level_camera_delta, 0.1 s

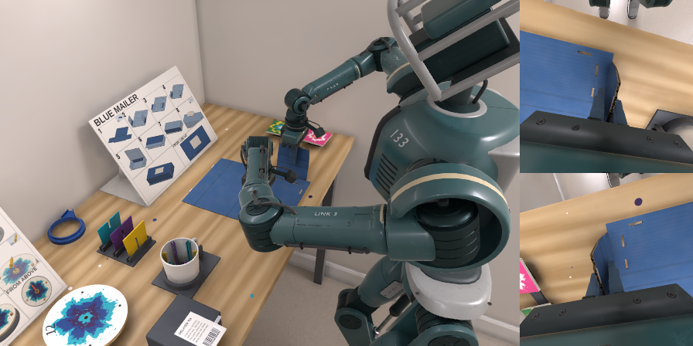R 106 804 1119, 0 100 0, -43 0 -90, 9. L -6 803 875, 0 100 0, -43 0 -90, 9. Base. Camera 869, 0 61 79, 100 1 0

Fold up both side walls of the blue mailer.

R503502507500500500491 L496502493500500500491 B500500500
